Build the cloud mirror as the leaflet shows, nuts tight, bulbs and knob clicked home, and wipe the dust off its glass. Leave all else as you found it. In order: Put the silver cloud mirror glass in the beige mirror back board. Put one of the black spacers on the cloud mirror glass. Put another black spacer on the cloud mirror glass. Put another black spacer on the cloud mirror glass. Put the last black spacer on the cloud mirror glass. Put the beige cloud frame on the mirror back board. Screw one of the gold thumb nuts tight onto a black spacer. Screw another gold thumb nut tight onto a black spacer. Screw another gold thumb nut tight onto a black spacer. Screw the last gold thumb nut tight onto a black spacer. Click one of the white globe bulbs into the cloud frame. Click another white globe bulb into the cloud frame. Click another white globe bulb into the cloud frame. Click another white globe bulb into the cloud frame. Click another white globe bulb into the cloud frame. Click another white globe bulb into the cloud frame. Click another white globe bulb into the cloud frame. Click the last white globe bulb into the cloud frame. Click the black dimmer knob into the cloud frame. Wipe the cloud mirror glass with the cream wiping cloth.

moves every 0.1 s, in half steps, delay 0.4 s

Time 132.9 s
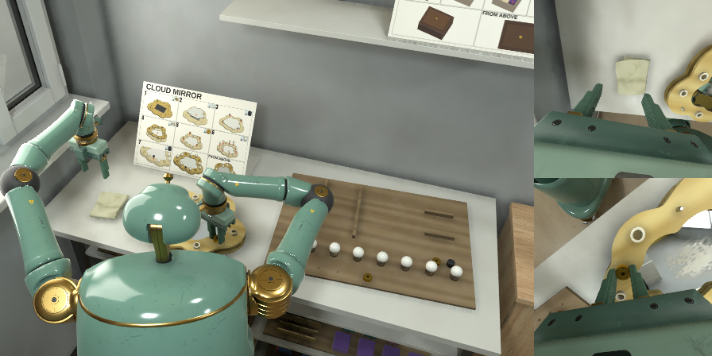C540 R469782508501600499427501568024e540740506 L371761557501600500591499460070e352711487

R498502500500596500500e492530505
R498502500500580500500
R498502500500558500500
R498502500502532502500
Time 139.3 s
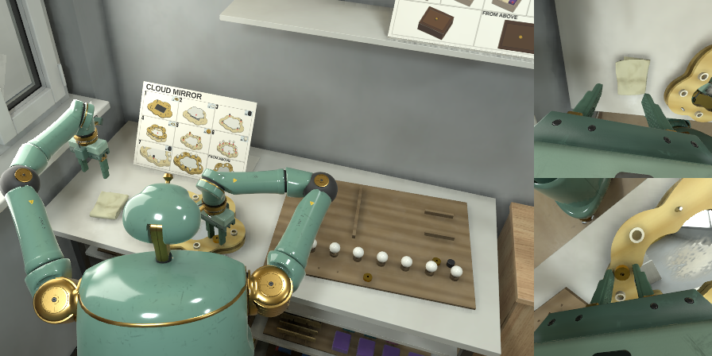C540 R469783508500600500411500545034e541725503 L371761557501600500591499460070e352711487

R500498500500420500500
R502500500500444500500
R500500500500470500500
R500498498
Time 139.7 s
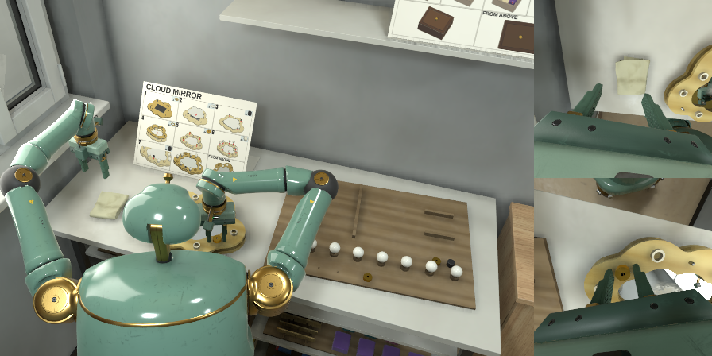C540 R469782508500600500402500480034e541723502 L371761557501600500591499460070e352711487

hold
R500498498500500500497
hold
R500500500500500500497
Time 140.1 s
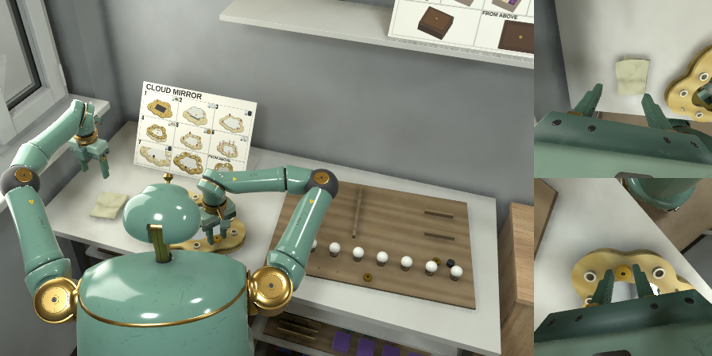C540 R469783508500600500421500439034e541722501 L371761557501600500591499460070e352711487

hold
hold
R500498498500500500497
hold
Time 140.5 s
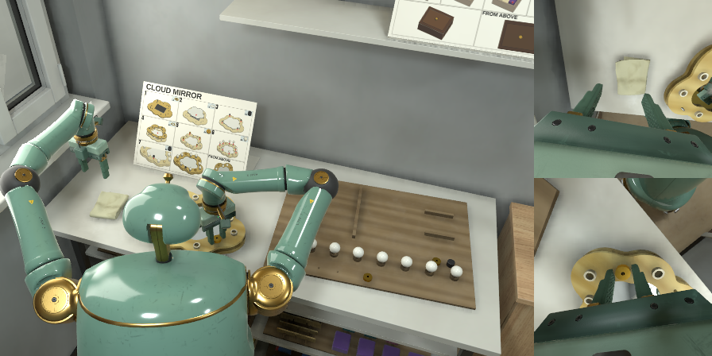C540 R469782508500600500421500438031e541722501 L371761557501600500591499460070e352711487

R500498498500500500497
hold
hold
hold
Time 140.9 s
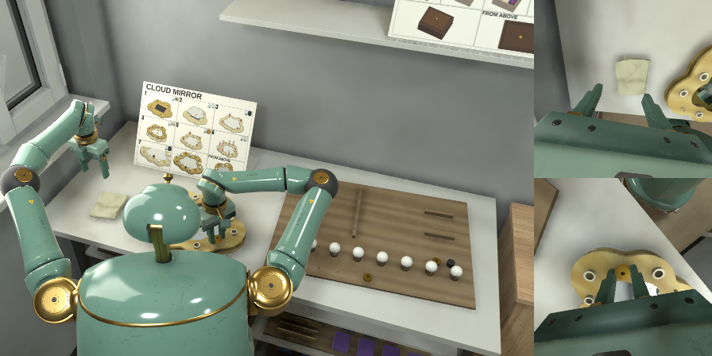C540 R469783508500600500421500439025e541722501 L371761557501600500591499460070e352711487

R500498498500504500500
R500498498500522500500
R502498498500544500500
R502498498500570500500
R500498498500590500500
R500500498500600500497
R500500498500602500497
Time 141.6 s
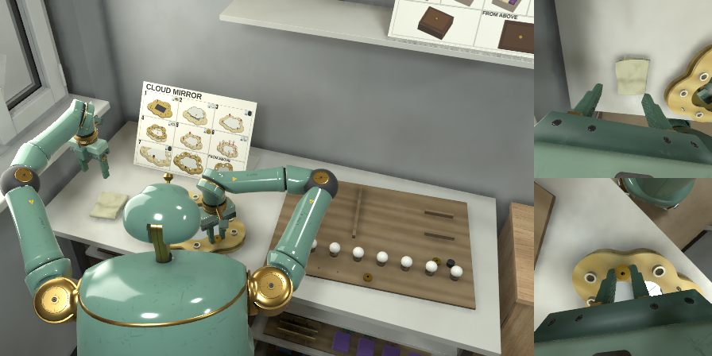C540 R469783508500600500414500448025e541722502 L371761557501600500591499460070e352711487

R500500498500602500500
R500500498500602500500
R500500498500600500500
R500500498500600500500
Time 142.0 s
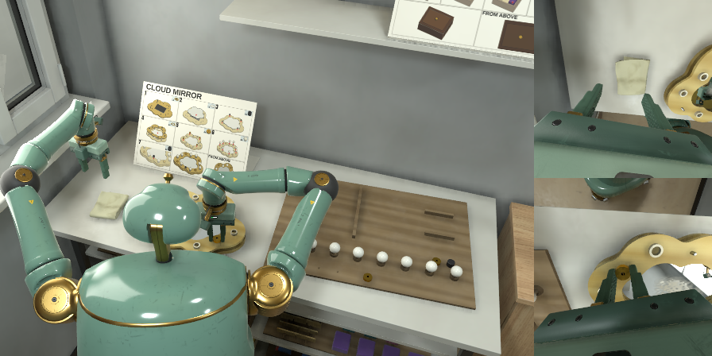C540 R469782508500600500403500523024e541725502 L371761557501600500591499460070e352711487

R500500498500600500500
R500500500500600500500
R498500500500600500500
R498500500502602498500
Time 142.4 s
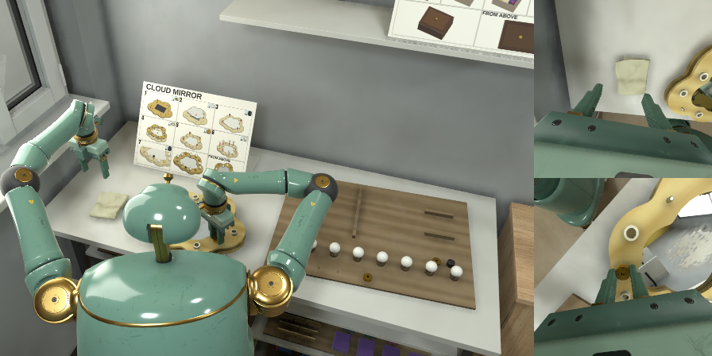C540 R469782508500600500438500579024e541727503 L371761557501600500591499460070e352711487

R498500500500602500500
R498500500500600500500
R498500500502600500500
R498500500502600500500
